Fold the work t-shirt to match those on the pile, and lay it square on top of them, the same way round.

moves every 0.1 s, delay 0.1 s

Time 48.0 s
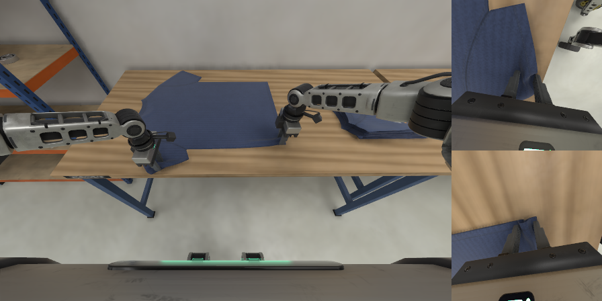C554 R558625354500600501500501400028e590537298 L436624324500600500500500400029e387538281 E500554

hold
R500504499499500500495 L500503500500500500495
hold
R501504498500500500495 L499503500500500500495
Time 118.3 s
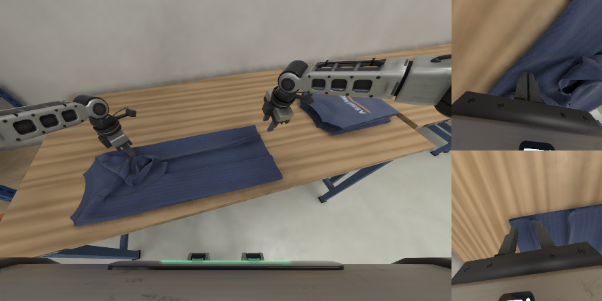C554 R540604356495598520524521405037e592527298 L409622335506600494570491429002e383540275 E500554

L501504500
L501504500500501501500
L501504500
L501504500500500500500
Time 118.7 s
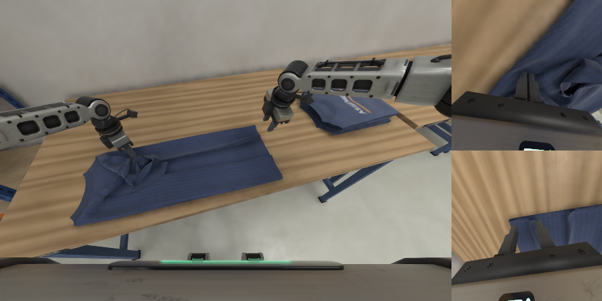C554 R540604356495598520524521405037e592527298 L409624335506600494570491429002e384540276 E500554

L500500499
hold
hold
hold
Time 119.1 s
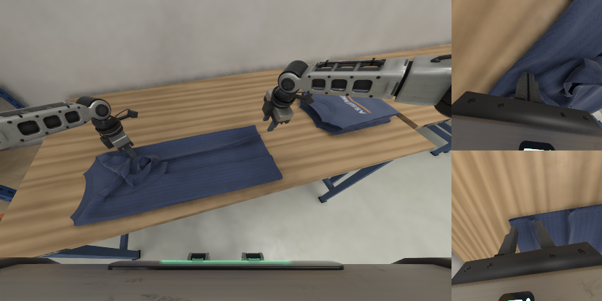C554 R540604356495598520524521405037e592527298 L409624335506600494570492429002e384540276 E500554

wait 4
L500502500500500500509
L501502498
L502501497500500500509
L503501496
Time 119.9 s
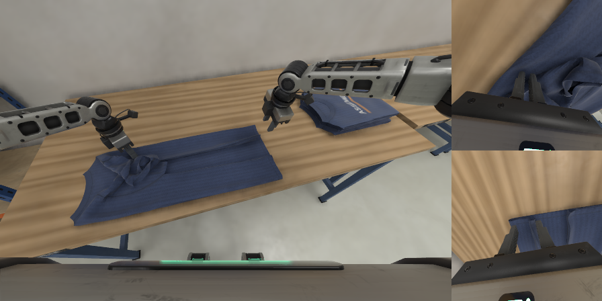C554 R540604356495598520524521405037e592527298 L409624335506600494570492429011e384540276 E500554

L503501496500500500510
L504502496
L504502496500500500509
L504501495
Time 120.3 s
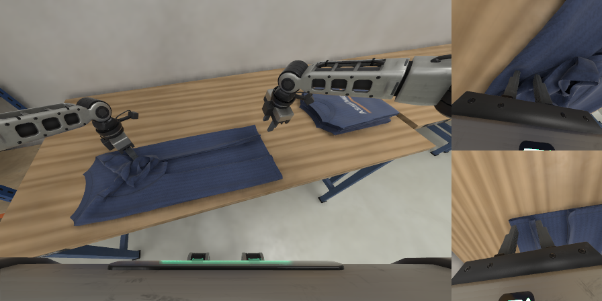C554 R540604356495598520524521405037e592527298 L410624333506600494570492429029e383540275 E500554

L504501496500500500510
L504501496
L503501496499500499509
L503501496
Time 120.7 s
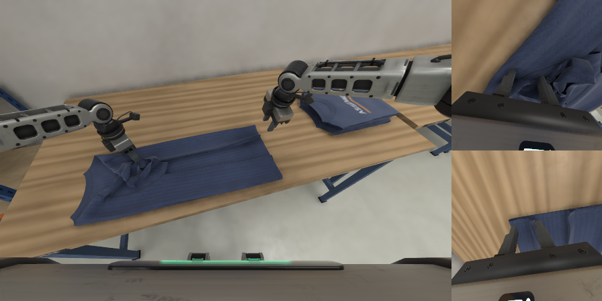C554 R540604356495598520524521405037e592527298 L412623331505600494570492429047e382540274 E500554

L503501496500500500510
L504501496
L504501496500500500509
L504501496
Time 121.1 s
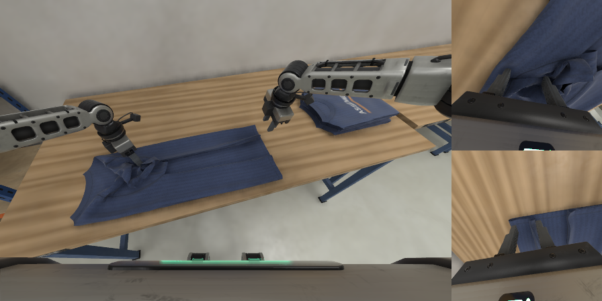C554 R540604356495598520524521405037e592527298 L413623330506600494570492429065e382540273 E500554

L504501496499500500509
L504501496
L504501496500500499510
L504501495
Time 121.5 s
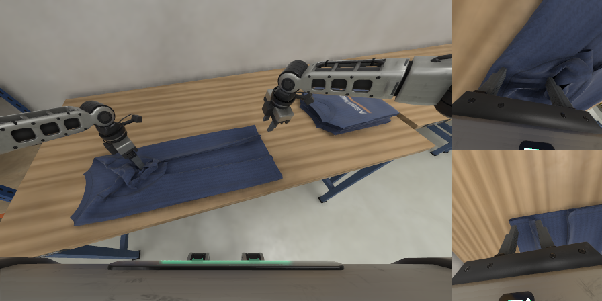C554 R540604356495598520524521405037e592527298 L415623328505600494570492429083e382540273 E500554

L503501496500500500509
L504501496
L505501496499500500509
L505500496
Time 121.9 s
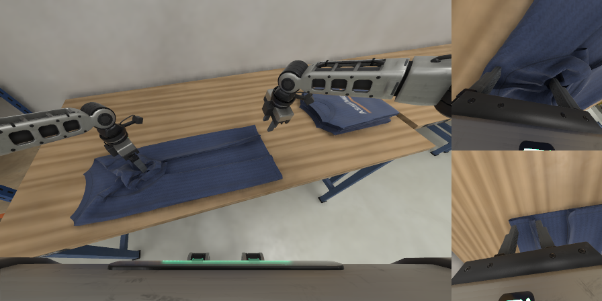C554 R540604356495598520524521405037e592527298 L417623327505600495570492429101e381540272 E500554

L505500496
hold
hold
hold
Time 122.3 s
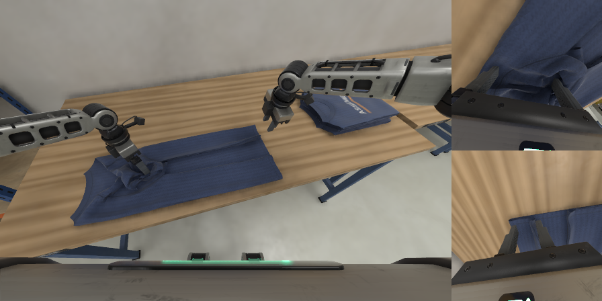C554 R540604356495598520524521405037e592527298 L418623325505600494570492429110e381540272 E500554

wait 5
L500497500
L500493500
L500492500
L500493500500501499490
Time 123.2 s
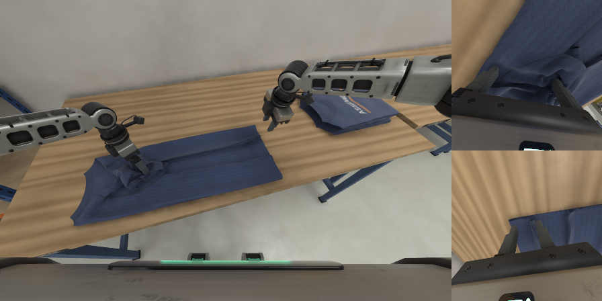C554 R540604356495598520524521405037e592527298 L418621325505600494570492429110e381539271 E500554

L502496498500503499479
L504499495500504500465
L504501493501505501500
L504501493501506500478
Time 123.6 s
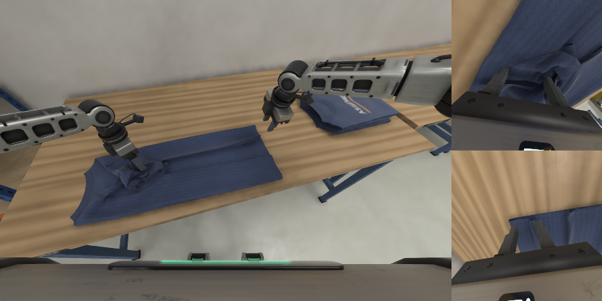C554 R540604356495598520524521405037e592527298 L419619324506600494567491426067e380538271 E500554

L504501494500506500500
L505502494500505500490
L505502494500505500490
L505501495500506500490
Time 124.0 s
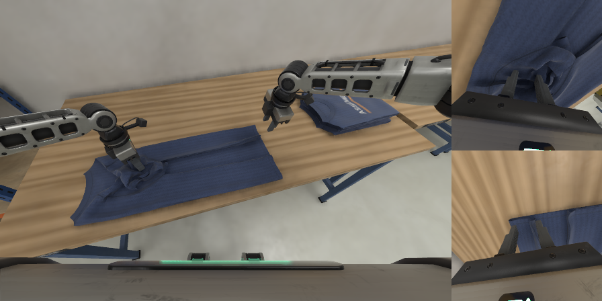C554 R540604356495598520524521405037e592527298 L421620321505600494561492421035e380539270 E500554

L505501495500506500490
L504501495500505500490
L503500496500503500490
L501500498500501500490
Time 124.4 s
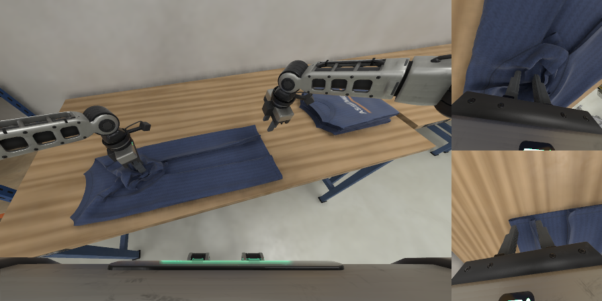C554 R540604356495598520524521405037e592527298 L423620319504600494554492416024e379539270 E500554

L500500500500500500492
hold
L500500501500500500497
hold
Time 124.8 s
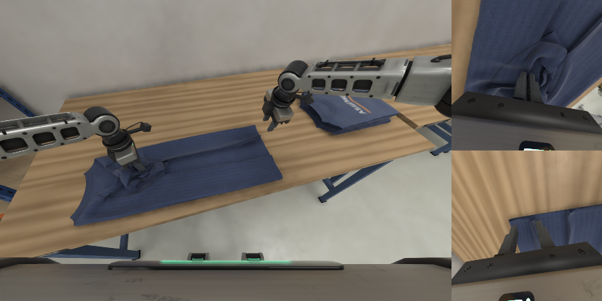C554 R540604356495598520524521405037e592527298 L423620318504600494553492416005e379539269 E500554

L500500500500500500504
hold
hold
hold
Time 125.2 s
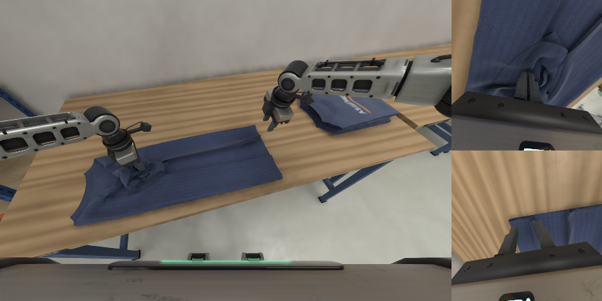C554 R540604356495598520524521405037e592527298 L423620318504600494553492416003e379539269 E500554

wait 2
L500501500
L501503499
L501504499
L500504500
L500504500
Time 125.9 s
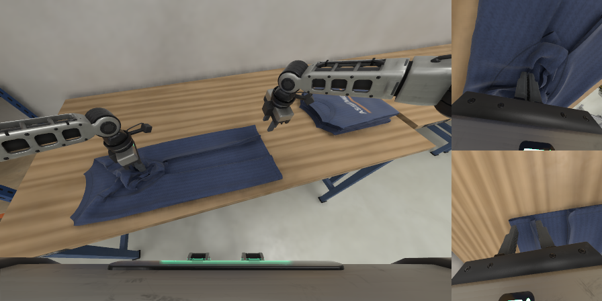C554 R540604356495598520524521405037e592527298 L424622318504600494553492416003e380539270 E500554

L500503499
L500503498501499501500
L500504498
L500504499
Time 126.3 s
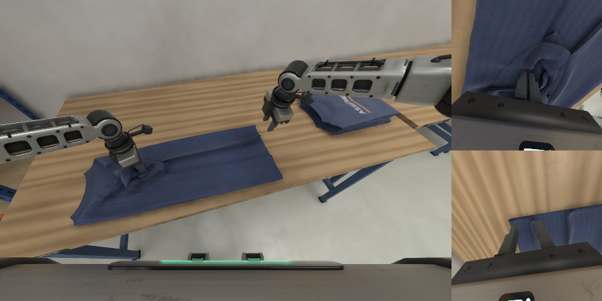C554 R540604356495598520524521405037e592527298 L424623318503600495554494416003e380540270 E500554

L500500500
hold
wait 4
L500501500
L501502500500500500509
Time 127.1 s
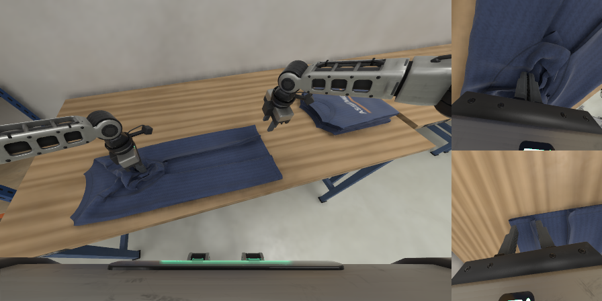C554 R540604356495598520524521405037e592527298 L424623318503600495554494416003e380540269 E500554

L502502499
L503501497500500500510
L503500496
L502500495499500499509
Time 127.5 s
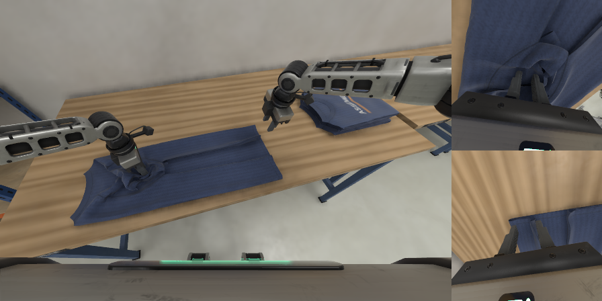C554 R540604356495598520524521405037e592527298 L424623317503600495554494416021e380540270 E500554

L503501495
L503501496500500500509
L503500495
L503500495500500500509
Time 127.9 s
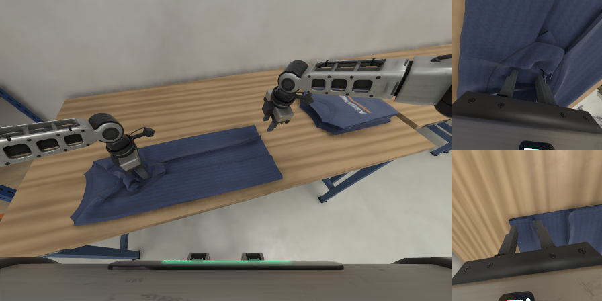C554 R540604356495598520524521405037e592527298 L426623315504600494554493416039e379540269 E500554

L503501495
L503501496500500500509
L503501496
L503501496500500500510
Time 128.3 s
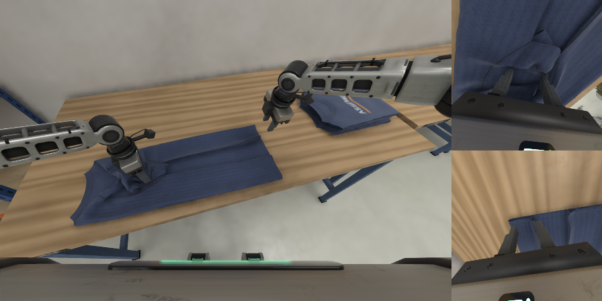C554 R540604356495598520524521405037e592527298 L427623313504600495554494416056e379540268 E500554

L503500495
L503500495499500500508
L503500496
L503500496500500499509
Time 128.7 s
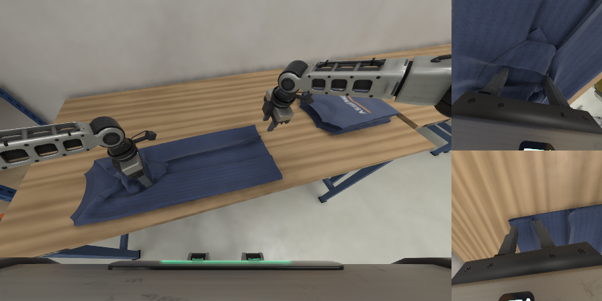C554 R540604356495598520524521405037e592527298 L428623312503600494554493416074e379540268 E500554

L503500496
L502500496500500500509
L502500495
L502500495499500500509
